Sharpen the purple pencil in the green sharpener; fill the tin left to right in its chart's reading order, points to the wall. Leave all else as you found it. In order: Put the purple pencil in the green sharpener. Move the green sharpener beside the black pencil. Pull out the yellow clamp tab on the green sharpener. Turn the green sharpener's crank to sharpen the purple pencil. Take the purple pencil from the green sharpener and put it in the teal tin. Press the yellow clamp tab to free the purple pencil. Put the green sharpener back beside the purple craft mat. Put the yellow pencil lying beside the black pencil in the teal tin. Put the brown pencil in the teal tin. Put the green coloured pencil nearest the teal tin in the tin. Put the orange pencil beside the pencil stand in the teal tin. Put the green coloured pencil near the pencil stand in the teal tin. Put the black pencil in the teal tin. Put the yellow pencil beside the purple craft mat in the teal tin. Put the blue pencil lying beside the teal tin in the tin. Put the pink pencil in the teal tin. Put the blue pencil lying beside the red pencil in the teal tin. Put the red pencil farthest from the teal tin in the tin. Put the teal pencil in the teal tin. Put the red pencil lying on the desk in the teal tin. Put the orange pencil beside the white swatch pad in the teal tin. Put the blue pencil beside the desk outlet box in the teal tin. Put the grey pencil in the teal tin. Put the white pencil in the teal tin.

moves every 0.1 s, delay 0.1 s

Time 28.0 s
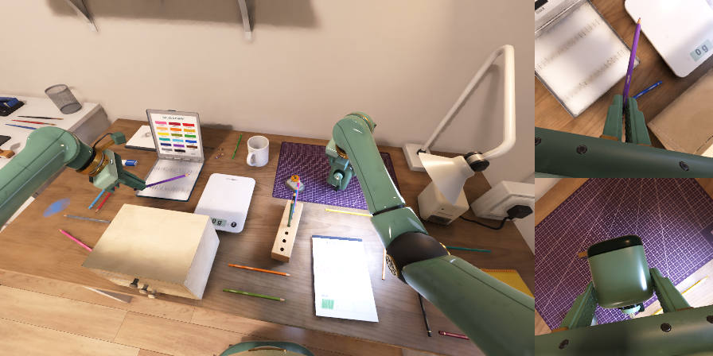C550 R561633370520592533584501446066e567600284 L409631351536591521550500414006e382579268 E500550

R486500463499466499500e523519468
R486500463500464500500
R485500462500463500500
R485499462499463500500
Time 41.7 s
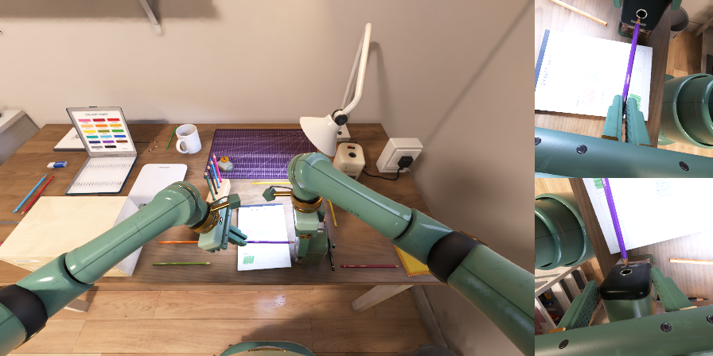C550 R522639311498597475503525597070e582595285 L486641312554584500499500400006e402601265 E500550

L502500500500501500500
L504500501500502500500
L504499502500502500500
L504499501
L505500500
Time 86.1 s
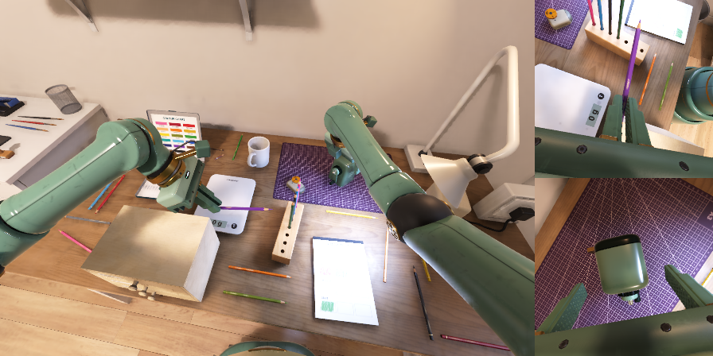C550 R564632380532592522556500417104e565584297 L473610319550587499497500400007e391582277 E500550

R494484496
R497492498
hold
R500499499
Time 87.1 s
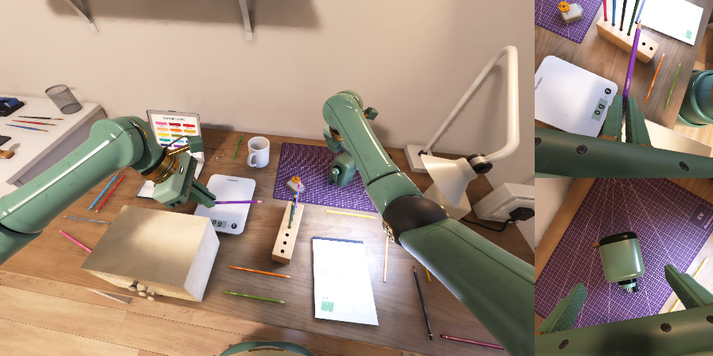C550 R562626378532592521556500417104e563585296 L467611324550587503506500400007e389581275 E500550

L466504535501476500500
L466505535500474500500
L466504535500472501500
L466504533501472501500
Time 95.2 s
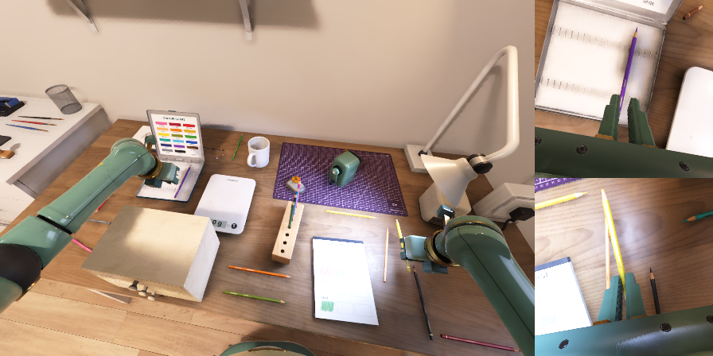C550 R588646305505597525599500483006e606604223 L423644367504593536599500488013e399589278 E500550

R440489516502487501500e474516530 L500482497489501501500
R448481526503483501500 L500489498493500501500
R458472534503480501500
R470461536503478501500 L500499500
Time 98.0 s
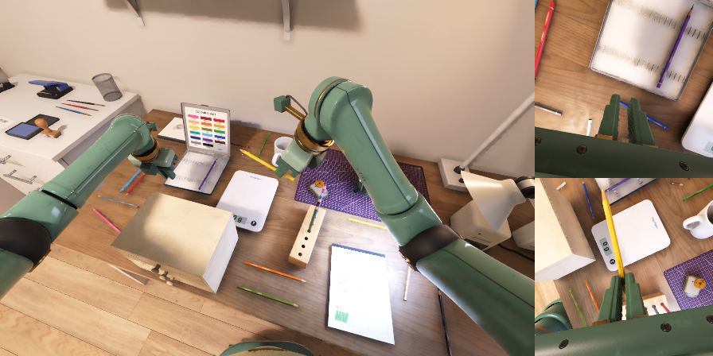C550 R508599336463590522551500586006e571594289 L423637366502598520599500487013e401584285 E500550

B500500572
B500500576
B500500578
B500500579
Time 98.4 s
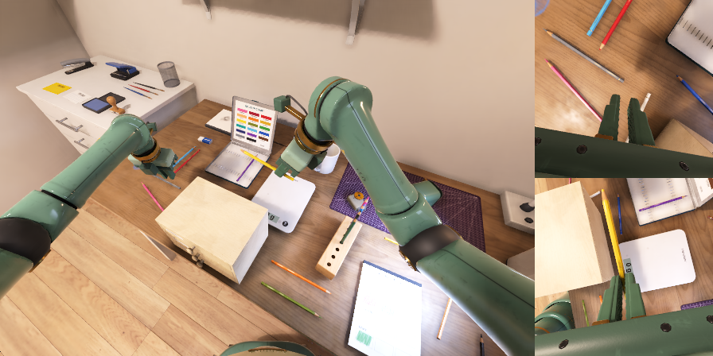C550 R508599336463590521551500586006e571594289 L423637366502598520599500487013e401584285 E500550

B500500578
B500500576
B500500572
B500500567
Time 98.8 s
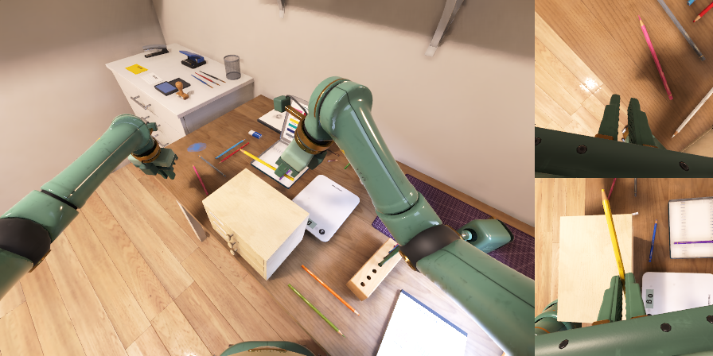C550 R508599336463590521551500586006e571594289 L423637366502598520599500487013e401584285 E500550

B500500561
B500500554
B500500546
B500500537
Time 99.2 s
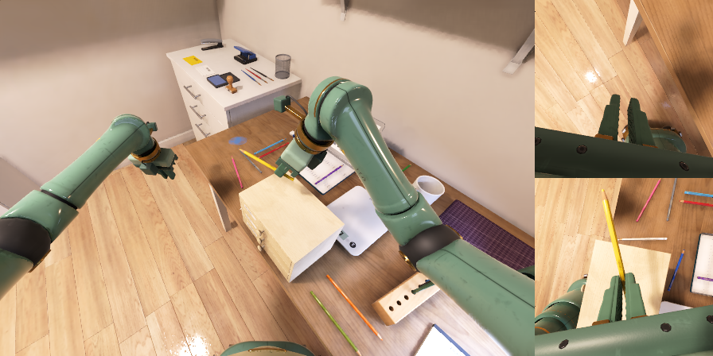C550 R508599336463590522551500586006e571594289 L423637366502598520599500487013e401584285 E500550

B500500526
B500500516
hold
B502500501
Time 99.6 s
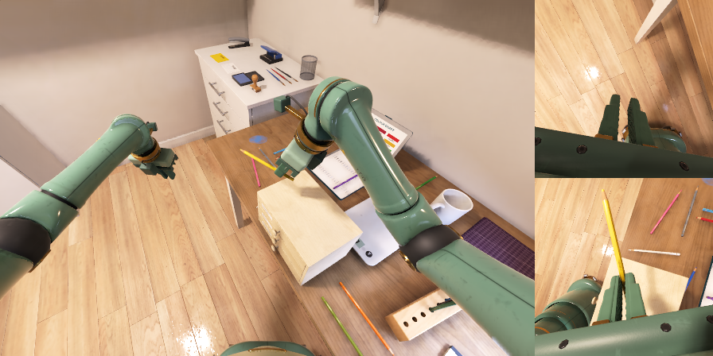C550 R508599336463590522551500586006e571594289 L423637366502598520599500487013e401584285 E500550

B506499500
B510499500
B513498499
B516498499
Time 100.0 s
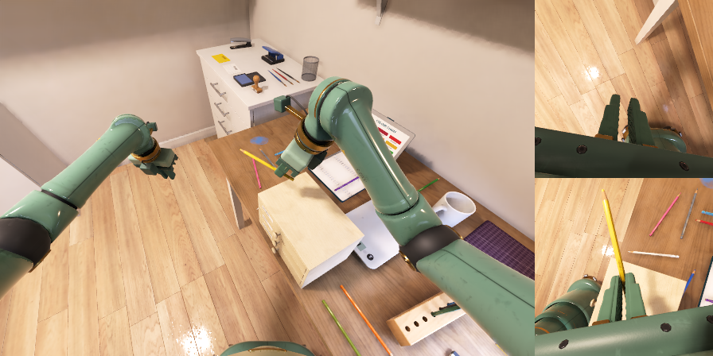C550 R508599336463590522551500586006e571594289 L423637366502598520599500487013e401584285 E500550

B519497500
B521497500
B523497500
B524497500
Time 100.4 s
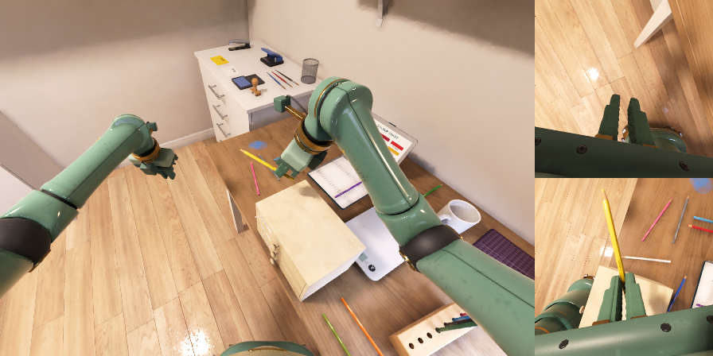C550 R508599336463590522551500586006e571594289 L423637366502598520599500487013e401584285 E500550

B524497500
B524496500
B524496500
B522497500
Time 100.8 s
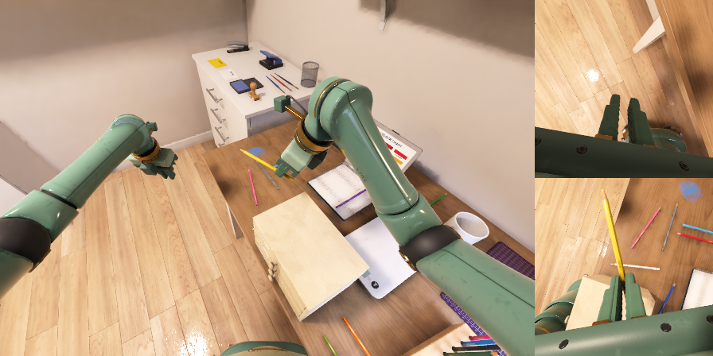C550 R508599336463590522551500586006e571594289 L423637366502598520599500487013e401584285 E500550

B520498500
B518498500
B515498500
B511498500
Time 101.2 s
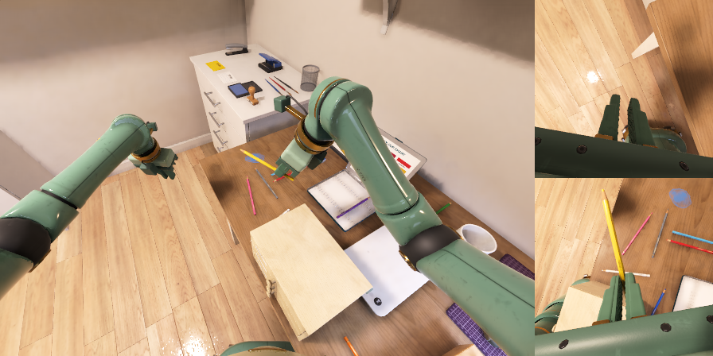C550 R508599336463590522551500586006e571594289 L423637366502598520599500487013e402584285 E500550

B507499500
hold
hold
hold
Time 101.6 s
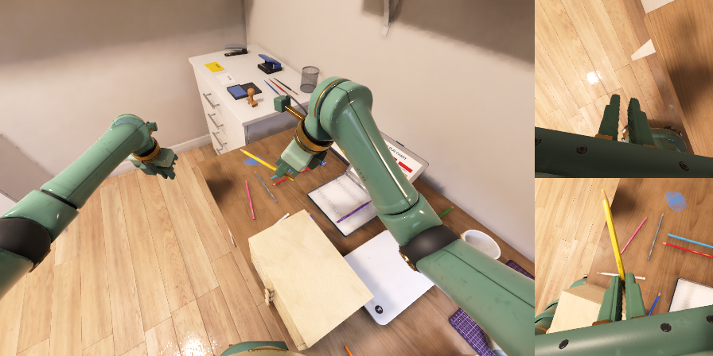C550 R508599336463590521551500586006e571594289 L423637366502598520599500487013e401584285 E500550

hold
hold
hold
R512509505500509499500
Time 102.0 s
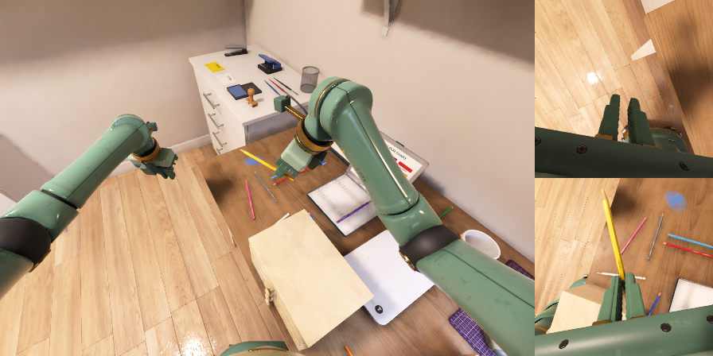C550 R508599336463590522551500586006e571594289 L423637366502598520599500487013e401584285 E500550

R524520511499520499500
R530526515498529498500e507514484
R533527516498536497500e504513485
R533526515497541497500e503510488
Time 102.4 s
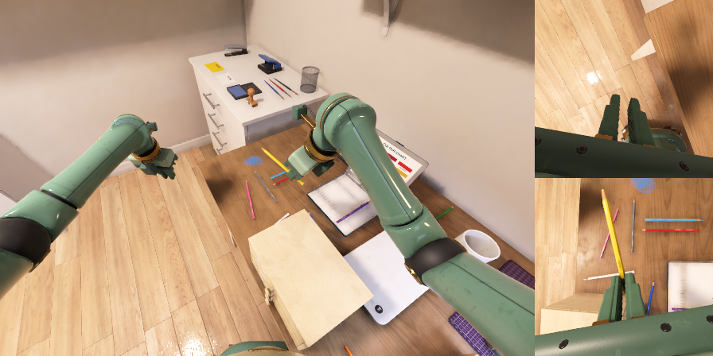C550 R518608342474592530576501564006e574598284 L423637366502598520599500487013e401584285 E500550

R533526514497543498500e500508491
R532525513497543498500e496507493
R531525511496544499500
R531525509496544500500
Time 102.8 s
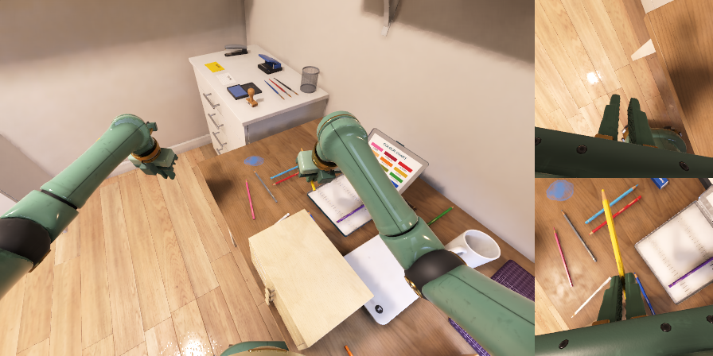C550 R532619348498594534600501505006e574601280 L423637366502598520599500487013e401584285 E500550

R532525508497543500500
R531526508497543501500
R530528509497542502500
R528530510498538502500
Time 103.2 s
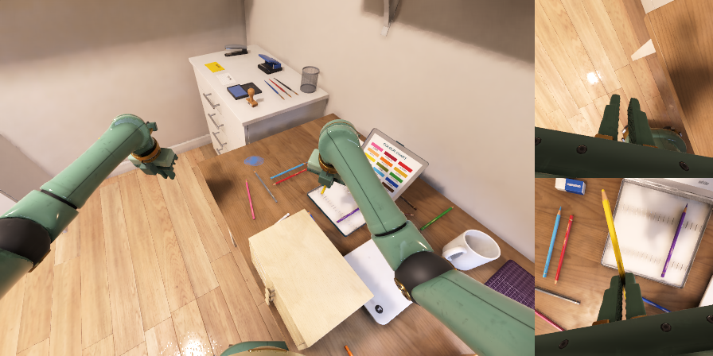C550 R546631353516596523582500443006e570603279 L423637366502598520599500487013e401584285 E500550

R525531509499531501500
R519531506499520501500
R512529504500510501500e509497502
R506517502
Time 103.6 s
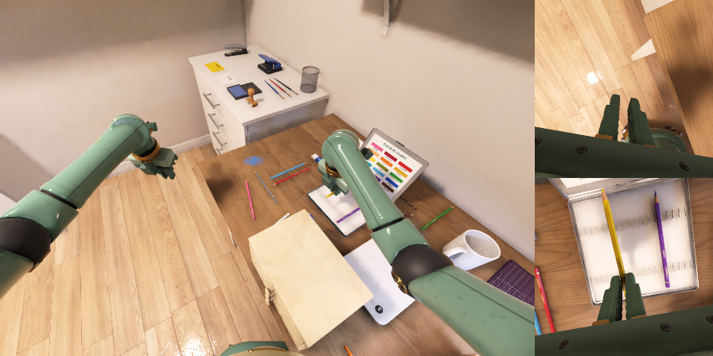C550 R556645356521597513553499416006e569602281 L423637366502598520599500487013e401584285 E500550

hold
hold
hold
R500509500
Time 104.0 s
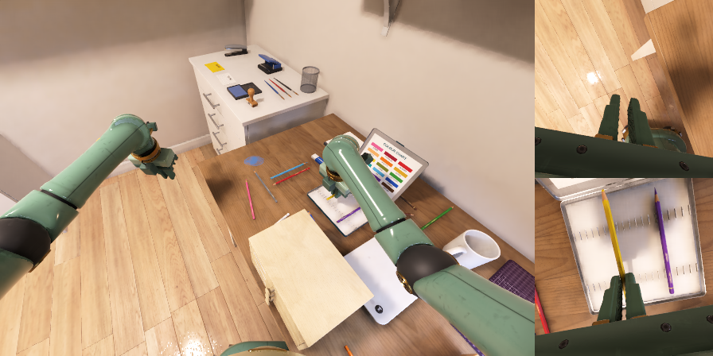C550 R557648357521597513552500415006e571601281 L423637366502598520599500487013e401584285 E500550

R499517501
R499518501
R498515501
R499509500
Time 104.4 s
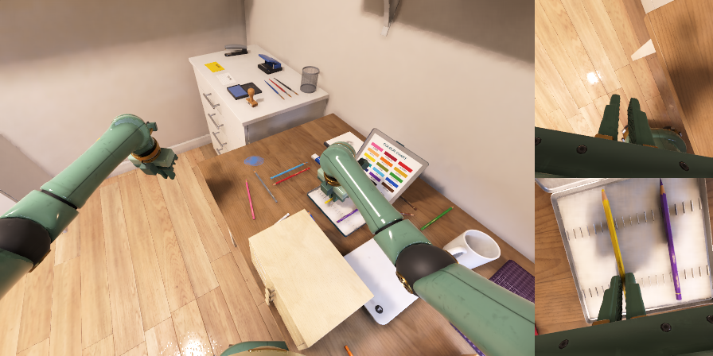C550 R556655357521597513552500415006e570601281 L423637366502598520599500487013e401584285 E500550

R499503500500500500514
R500501499500500500506
hold
hold
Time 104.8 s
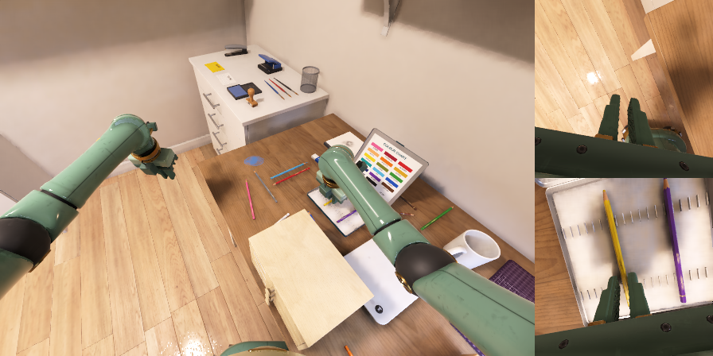C550 R556657357521597513552500415012e570601281 L423637366502598520599500487013e401584285 E500550

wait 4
R501499500
hold
hold
hold
R503482503500498500500
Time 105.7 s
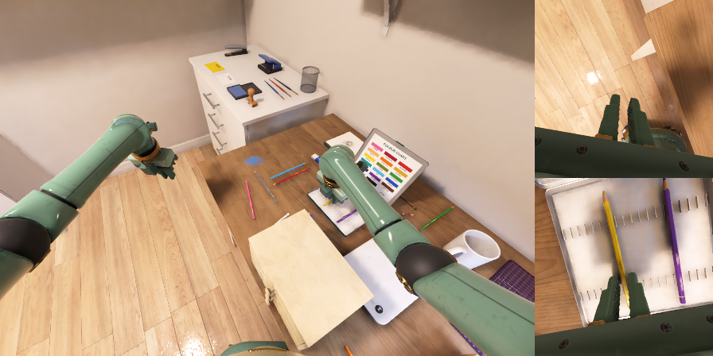C550 R556656357521597513552500415012e570601281 L423637366502598520599500487013e401584285 E500550

R509467508500495500500
R522468519500490501500
R535476526499484501511
R543480520499478501500
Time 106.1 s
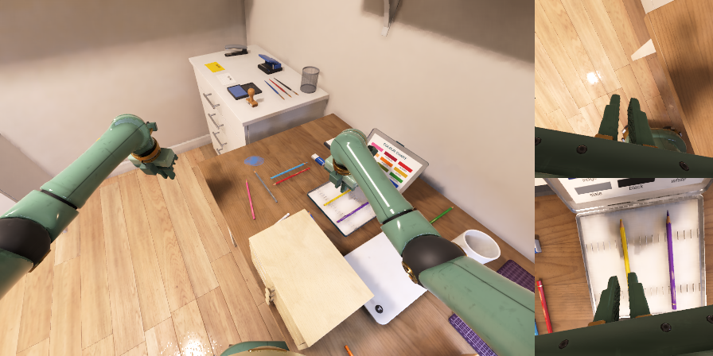C550 R563645363519597515562500421015e573598284 L423637366502598520599500487013e401584285 E500550

R546480505499474501500e539489497
R538478483499472501500e544499481
R528477465499471501500
R522478456498470501500
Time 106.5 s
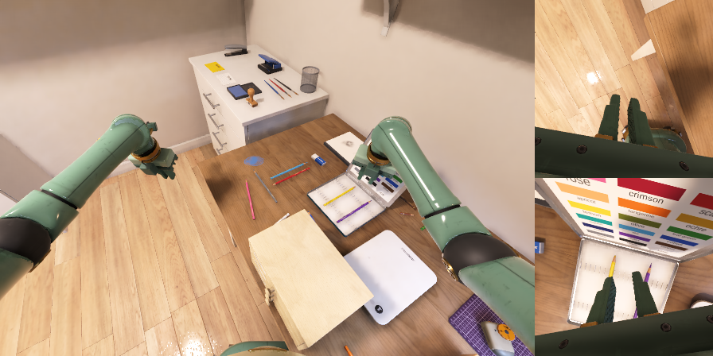C550 R580636361511598520588500452023e589594283 L423637366502598520599500487013e401584285 E500550

R520480453498469500500
R524482454498469500500
R531486459497470500500
R542493472497471500500e529488473
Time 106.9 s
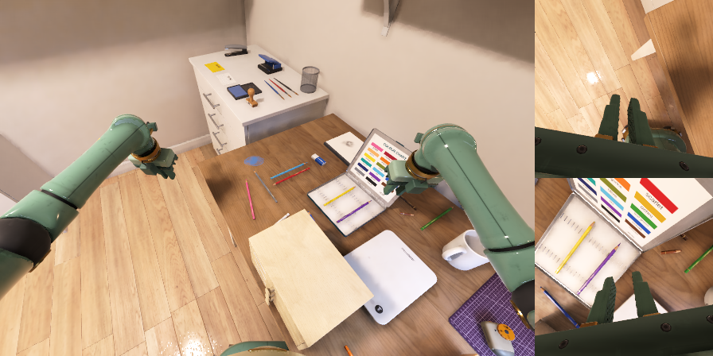C550 R591627341501598521600499497023e608595266 L423637366502598520599500487013e401584285 E500550

R550501487497473500500e518491484
R551510500497476500500e507494497
R549518509498479500500e498497509
R543525516499484499500
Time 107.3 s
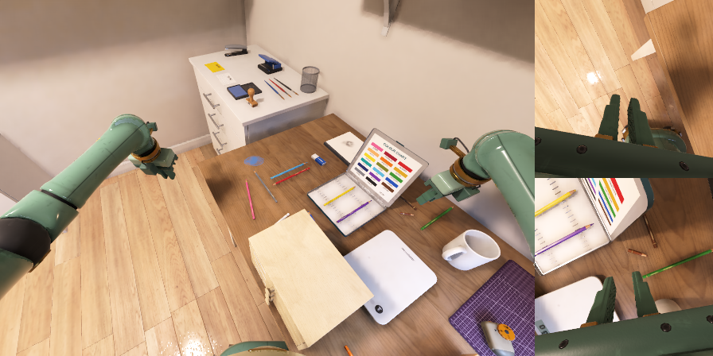C550 R612629337493598516593500536023e616590258 L423637366502598520599500487013e401584285 E500550

R536529520500490499500
R528528520500495499500
R519525516
R509522509
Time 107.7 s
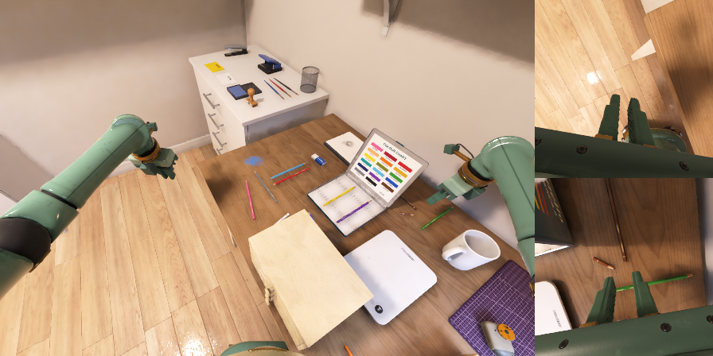C550 R627641345490599514588502548023e612589268 L423637366502598520599500487013e401584285 E500550

R503518503501501498500
R500511500
hold
hold
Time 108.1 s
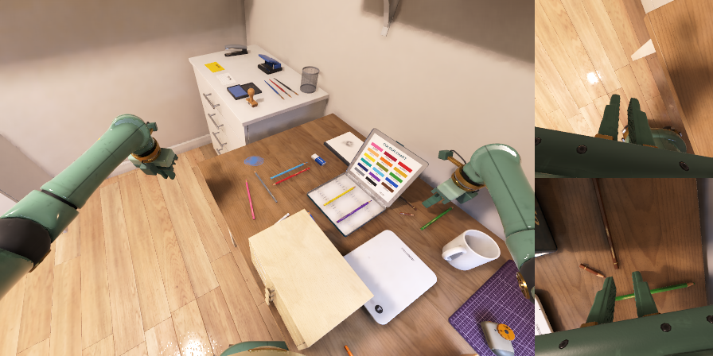C550 R628648347492599514588500548023e609588272 L423637366502598520599500487013e401584285 E500550

hold
R495509506
R490519512
R487521513
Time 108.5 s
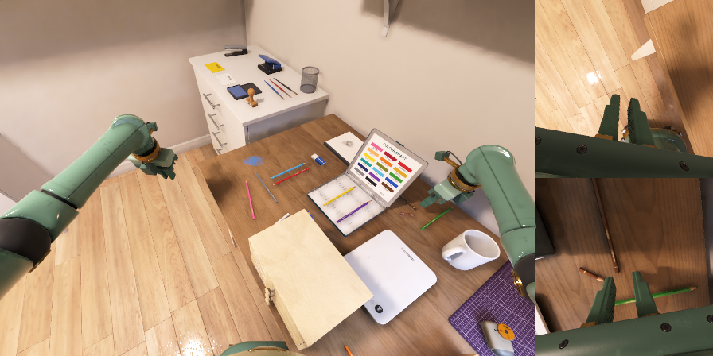C550 R627651348492599514588500548023e608588273 L423637366502598520599500487013e401584285 E500550

R489519511
R492513507
R495506503
hold
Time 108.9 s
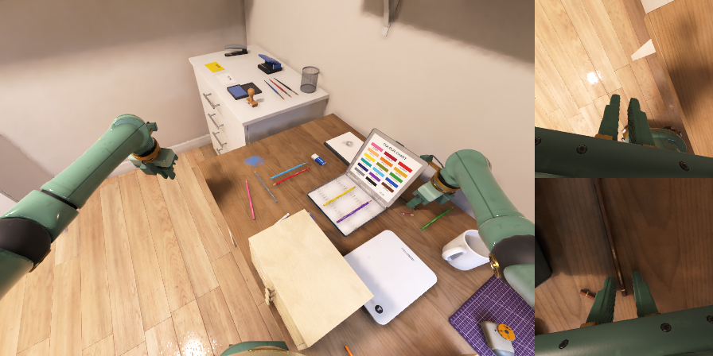C550 R623658352492599514588500548023e603588279 L423637366502598520599500487013e401584285 E500550

R500500500
R500500500500500500477
hold
hold
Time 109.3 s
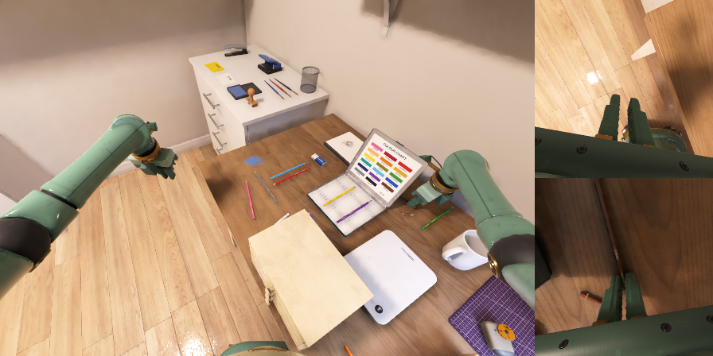C550 R623658353492599514588500548006e602588280 L423637366502598520599500487013e401584285 E500550

hold
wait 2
R504490495
R509480489
R512474485
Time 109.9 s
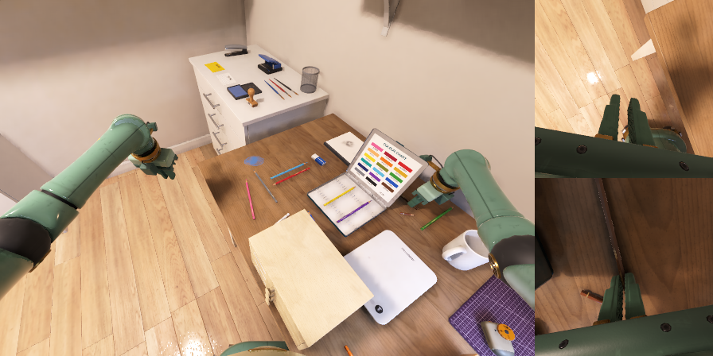C550 R623657352492599514588500548005e603588278 L423637366502598520599500487013e401584285 E500550

R512473486
R508476491
R503482497
R501490500
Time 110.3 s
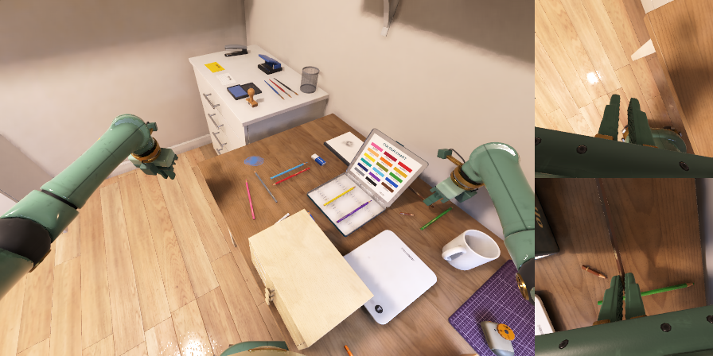C550 R627646347492599515588500548005e609589271 L423637366502598520599500487013e401584285 E500550

R500496500
hold
hold
R500483500500503500500
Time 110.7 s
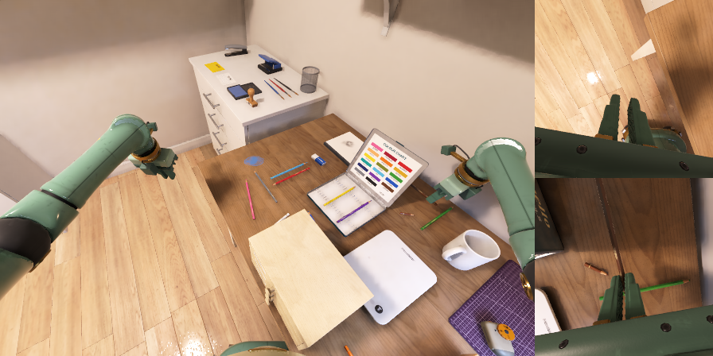C550 R628643347492599514588500548005e610588271 L423637366502598520599500487013e401584285 E500550

R500465500500507500500
R500455499500515500500
R499452498500523500500
R493451497500530501500
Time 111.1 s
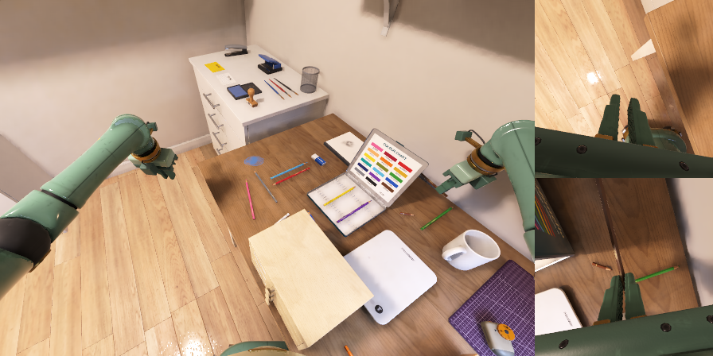C550 R628628347495599516595499532005e613586270 L423637366502598520599500487013e401584285 E500550

R486452495500534501500
R478457495499537501500
R470464496499538501500
R464472495499538500500
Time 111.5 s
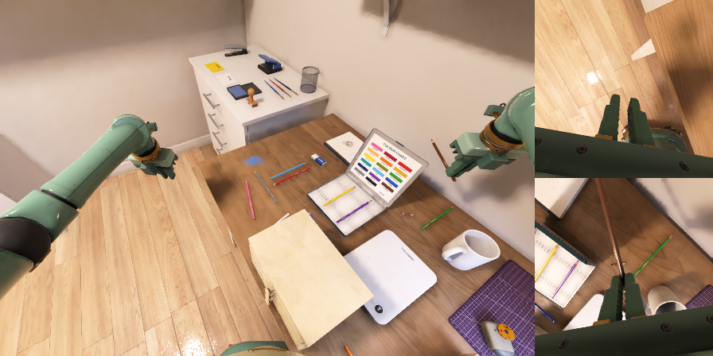C550 R620609346504599517598500480005e617581269 L423637366502598520599500487013e401584285 E500550

R458479493500538501500
R453487492500536501500
R450493491500533501500
R450497491500528501500
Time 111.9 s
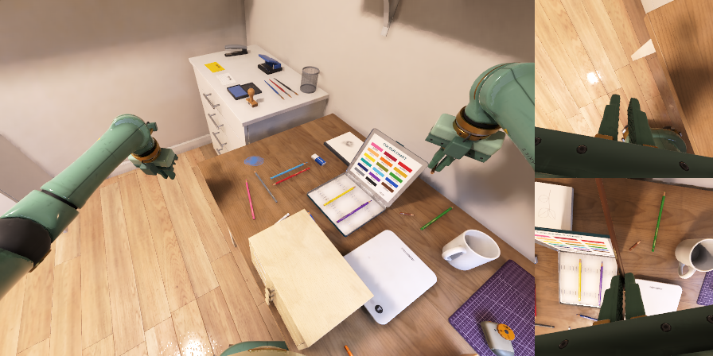C550 R601601344512598512573499432005e620573272 L423637366502598520599500487013e401584285 E500550

R450501490500522501500e496481517
R448508490499513501500e492487518
R447517491e488495518
R450530492
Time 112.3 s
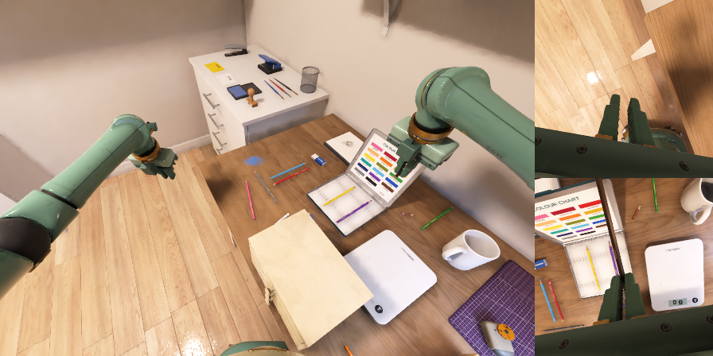C550 R579604340515599508552499415005e618566280 L423637366502598520599500487013e401584285 E500550

R455541493
R468550494
R480557497
R490559498e483539486
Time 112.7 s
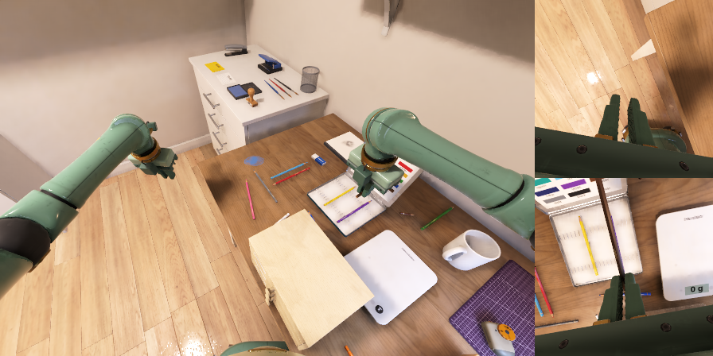C550 R563623337515599507552499414005e610574284 L423637366502598520599500487013e401584285 E500550

R497556499e484536482
R500548499
R501537499
R501520499
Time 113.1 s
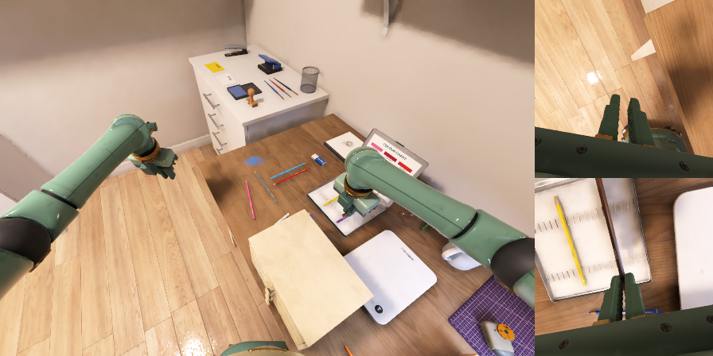C550 R561646337514599507552499414005e602589279 L423637366502598520599500487013e401584285 E500550

R500506499
hold
hold
R500507499
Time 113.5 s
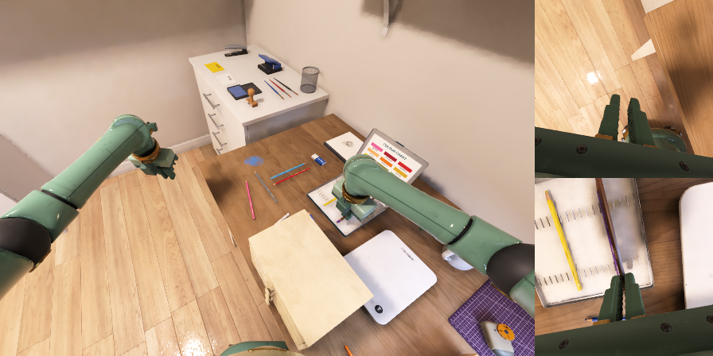C550 R561649337514599508552500415005e602591277 L423637366502598520599500487013e401584285 E500550

R500514499
R500515499
R500512499501500500500
R500507500
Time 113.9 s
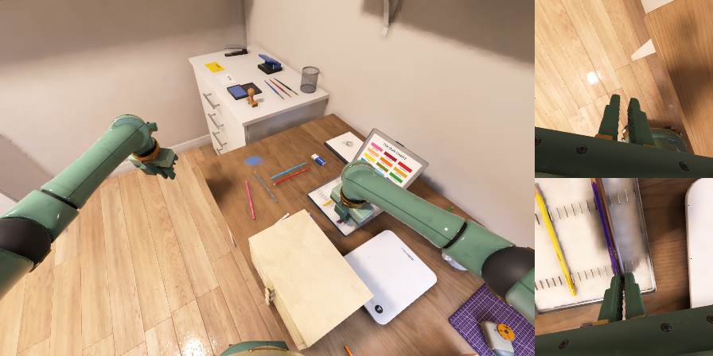C550 R561655337514599508552499415005e600592276 L423637366502598520599500487013e401584285 E500550

R500503500500500500514
R499500500500500500507
hold
hold
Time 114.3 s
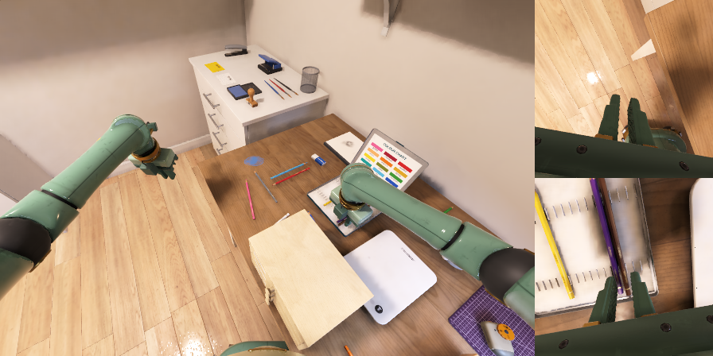C550 R561656337514599508552500415012e600593276 L423637366502598520599500487013e401584285 E500550

hold
hold
hold
R502482498
R507465495500500501500
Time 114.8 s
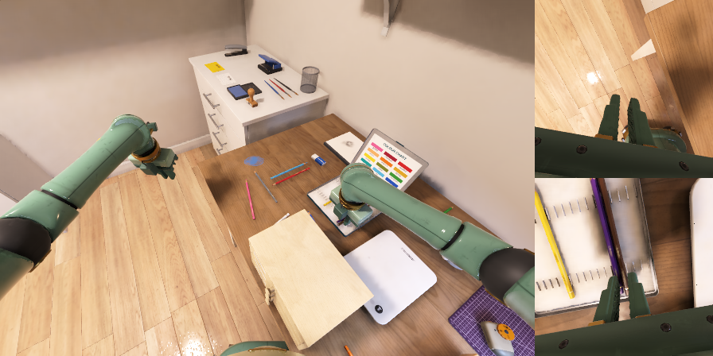C550 R561656337514599508552500415012e600593276 L423637366502598520599500487013e401584285 E500550

R521460488499500502500
R537465481498501502513
R547478477498501502500
R552491476498501503500
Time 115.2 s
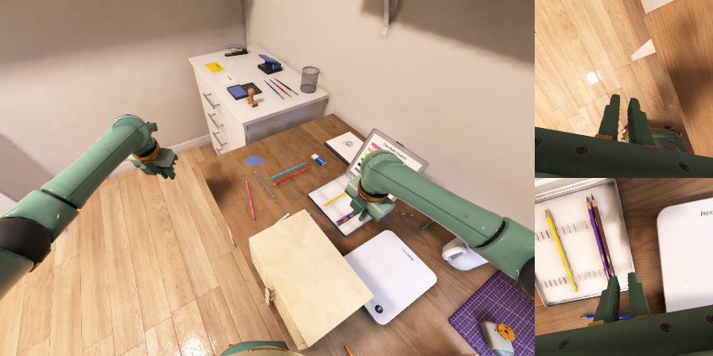C550 R570641332512599508552500414014e612586272 L423637366502598520599500487013e402584285 E500550

R556497479497501503500
R559499485497501503500
R560500495498501503500
R559500506498501503500
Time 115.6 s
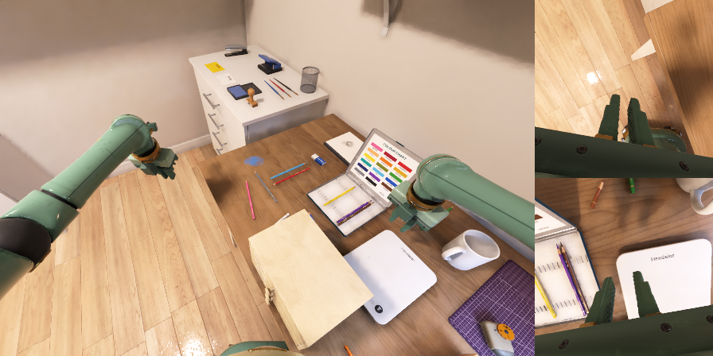C550 R594639324508600504550500414025e626575258 L423637366502598520599500487013e401584285 E500550

R557500516498501503500
R554500524498500503500
R550505527498500502500
R545511527499501501500
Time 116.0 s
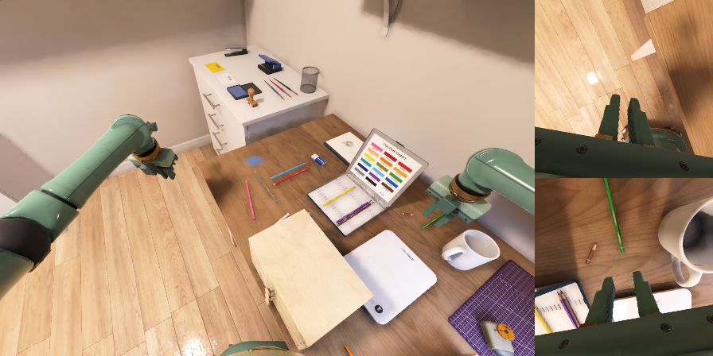C550 R619639330502600501550500413025e628572258 L423637366502598520599500487013e401584285 E500550

R530519519
R515523510
R505516504
hold
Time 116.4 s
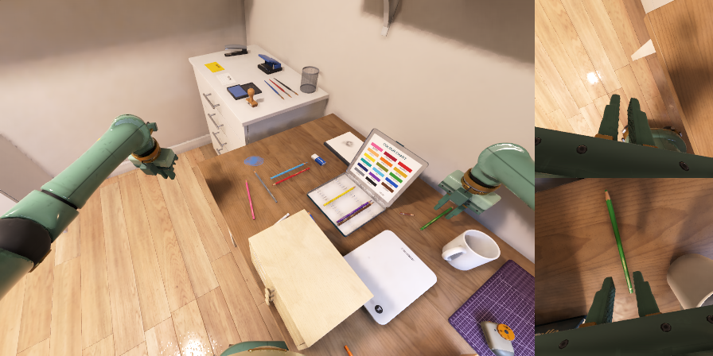C550 R633646338500600500549499413025e621576268 L423637366502598520599500487013e401584285 E500550

hold
R500500499500500500500
R500500499
hold
